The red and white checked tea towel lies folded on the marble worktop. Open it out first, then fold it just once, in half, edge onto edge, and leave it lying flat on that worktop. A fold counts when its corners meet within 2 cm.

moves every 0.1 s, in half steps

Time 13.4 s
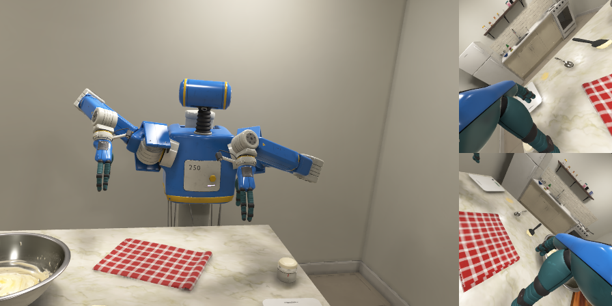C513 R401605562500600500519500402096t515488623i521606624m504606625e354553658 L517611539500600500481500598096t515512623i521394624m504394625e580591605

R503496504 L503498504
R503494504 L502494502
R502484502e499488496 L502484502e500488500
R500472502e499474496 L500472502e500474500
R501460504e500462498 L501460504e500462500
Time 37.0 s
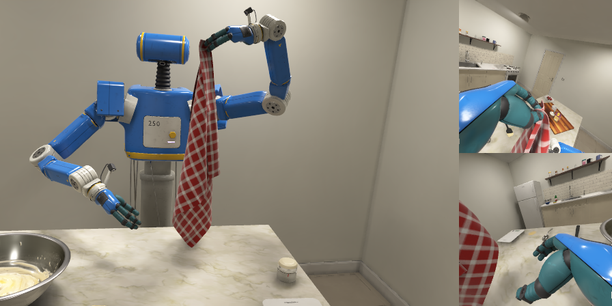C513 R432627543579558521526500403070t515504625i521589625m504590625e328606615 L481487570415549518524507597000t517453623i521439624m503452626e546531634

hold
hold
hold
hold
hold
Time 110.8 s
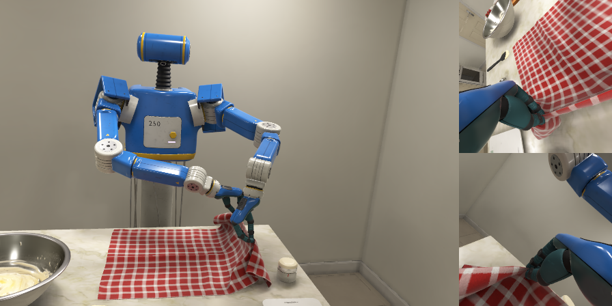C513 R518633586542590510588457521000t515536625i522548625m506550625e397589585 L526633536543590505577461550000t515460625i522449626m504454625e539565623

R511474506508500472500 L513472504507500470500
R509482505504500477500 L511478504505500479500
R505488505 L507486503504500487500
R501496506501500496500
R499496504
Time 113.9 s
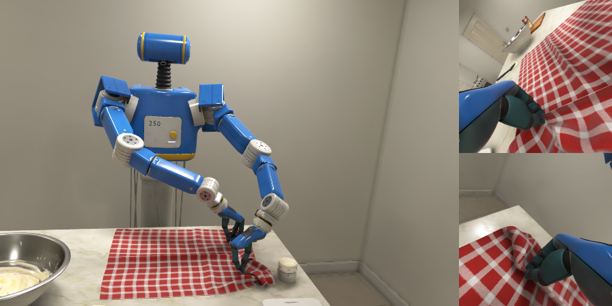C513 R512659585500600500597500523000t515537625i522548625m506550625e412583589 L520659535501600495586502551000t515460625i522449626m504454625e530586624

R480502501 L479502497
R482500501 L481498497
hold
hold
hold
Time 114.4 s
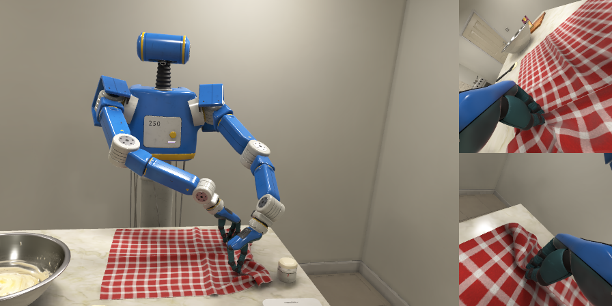C513 R509660584500600499597500523000t515537625i522548625m506550625e410583588 L517660534501600494586502551000t515460625i522449626m504454625e529586623

hold
L494496501
R495498505
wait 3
R496496503
hold
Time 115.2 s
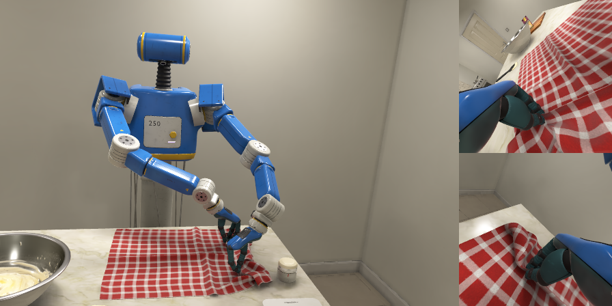C513 R509659584500600500597500523000t515537625i522548625m506550625e409583588 L517660534501600494586502551000t515460625i522449626m504454625e529586623

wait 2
Rt504536482i496478488
Rt503523490i498489495m499497497
Rt500500498i499510501m498512500
Rt500485500i500522500m498521501
Rt500483500i499523500m499519500
Rm499513500
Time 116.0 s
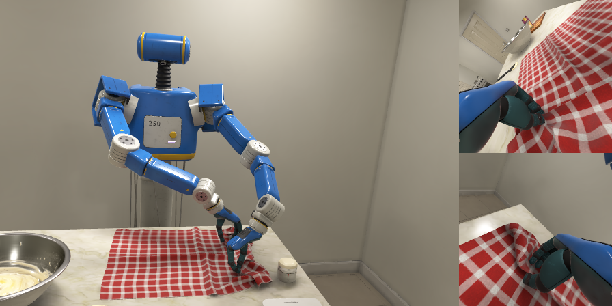C513 R509660584500600500597500523030t515524624i521569625m504569625e409583588 L517660534501600494586502551000t515460625i522449626m504454625e529586623

Rt500494500i500507500m500505500
Ri500501500
hold
Rt500501500i500499500
R498492502
R498476502
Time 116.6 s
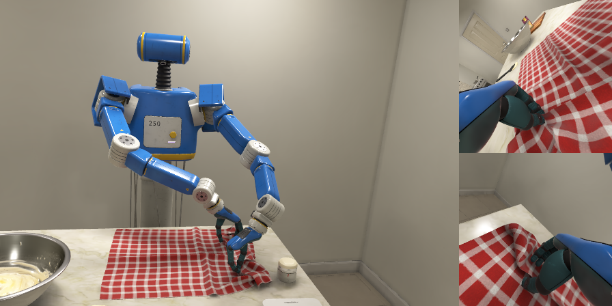C513 R509659584500600500597500523035t515522624i521572625m504572626e409583588 L517660534501600494586502551000t515460625i522449626m504454625e529586623

R496458503
R492446501
R490444500502500502500t500498500i500502500m500501500
R485450496502502502500
R476462492500506500500t500495500i500505500m500504500
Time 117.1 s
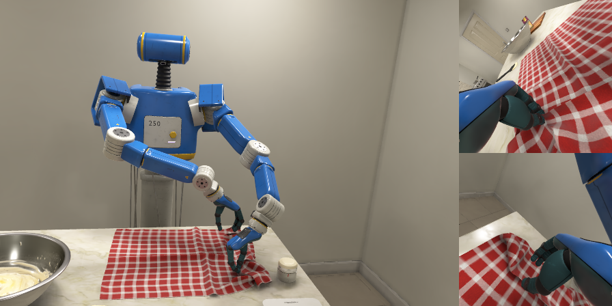C513 R508648584499600501597500523037t515521624i521573625m504573626e406576583 L517660534501600494586502551000t515460625i522449626m504454625e529586623

R454470479500516500500e455470473
R430474469500526500500t500494500i500506500m500506500e432462467
R410480458500538500500e414464467
R399484452500544500500t500495500i500504500m500505500e404468473
R395490450502546500500e402480482
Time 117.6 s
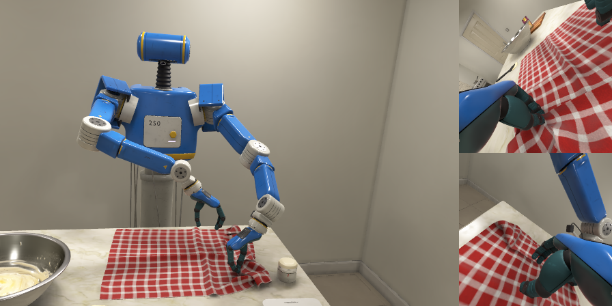C513 R487642573500600500600500493052t515513624i521580625m504581626e387567576 L517660534501600494586502551000t515460625i522449626m504454625e529586623

R393496451502550500500
R386500448502556502500
R379502443500564502500
R368506438500570500500
R364508437500574500500
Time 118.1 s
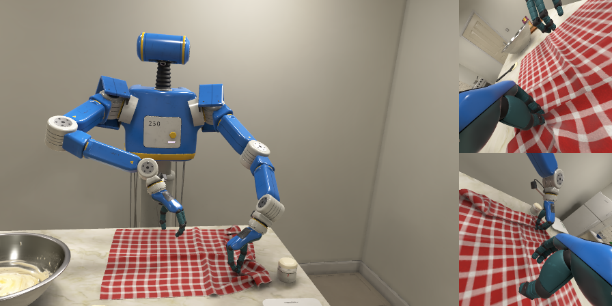C513 R456643558500600501581500441054t515512624i521581625m504582626e358569577 L517660534501600494586502551000t515460625i522449626m504454625e529586623

R368510438500572500500e412516531
R379512443500568502500e430508528
R397514450500558502500e447504523
R412518460500548502500
R432522467498536500500
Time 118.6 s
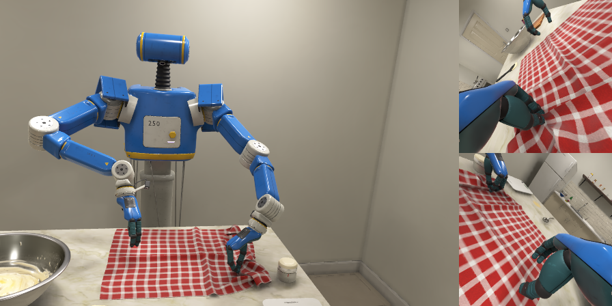C513 R428647545501600501540501408054t515512624i521581625m504582626e340572584 L516660534501600494586502551000t515460625i522449626m504454625e529586623

R445528475498528500500
R454532479500524500500
R463532486500518502500
R476524492500512502500
R489514498
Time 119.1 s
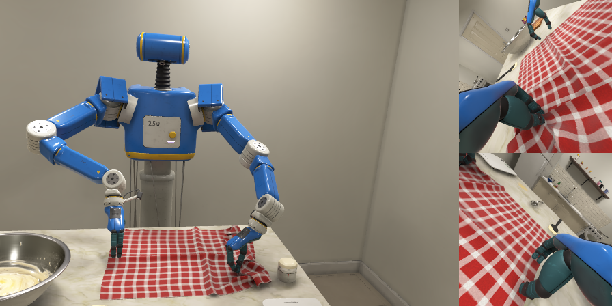C513 R419654540500600501524501403054t515512624i521581625m504582626e337577588 L516660534501600494586502551000t515460625i522449626m504454625e529586623

hold
hold
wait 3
R502498502
hold
hold
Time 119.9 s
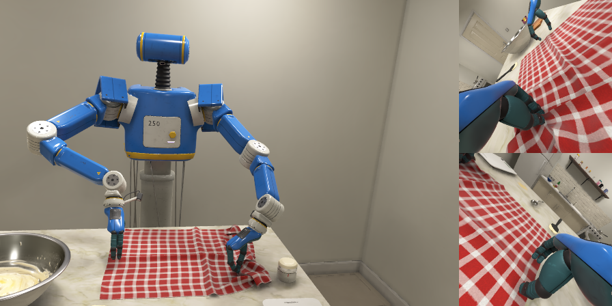C513 R419655540500600501524501403054t515512624i521581625m504582626e337577588 L516660534501600494586502551000t515460625i522449626m504454625e529586623

hold
R500502502498502498500
R501506504498504498500
R499512506500506500500
R501512506500506500500
R501512506500506500500
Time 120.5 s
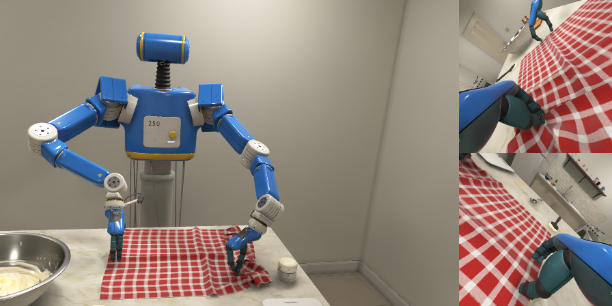C513 R419658541501600500520500402054t515512624i521581625m504582626e338580588 L516660534501600494586502551000t515460625i522449626m504454625e529586623

R501510506498504500500
hold
R499500504500502500500
hold
hold
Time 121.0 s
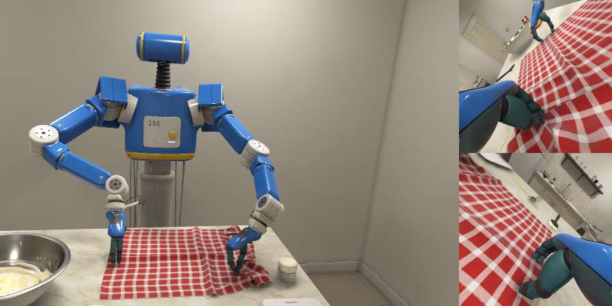C513 R419660541501600500518500402054t515512624i521581625m504582626e338581589 L517660534501600494586502551000t515460625i522449626m504454625e529586623

hold
R500500500
R500504500500498502500
R500506502
R500504502
R500504502
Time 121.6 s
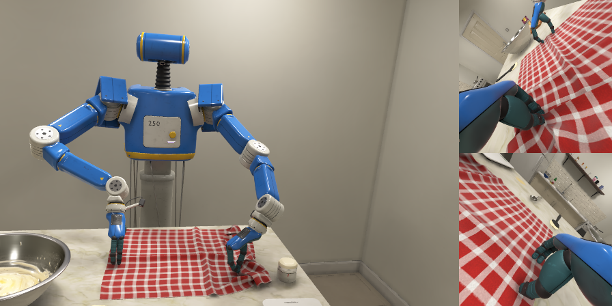C513 R419661541500600500518500402054t515512624i521581625m504581625e339582588 L517660534501600494586502551000t515460625i522449626m504454625e529586623

hold
hold
Rm500501500
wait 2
Rt501506500i500495500m500496500
hold
Ri500495500m500496500
Rt500504500i500495500m500496500
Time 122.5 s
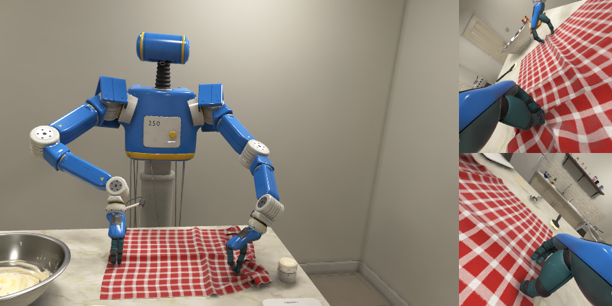C513 R419661541500600500519500402047t515516624i521577626m504578625e339582588 L516660534501600494586502551000t515460625i522449626m504454625e529586623

Rt500504500i500495500m500496501
Rt500504500i500495500m500496501
Rt500504500i500494500m500496500
R497502505t500504500i500494500m500495500
Rt500504500i500494500m500495500
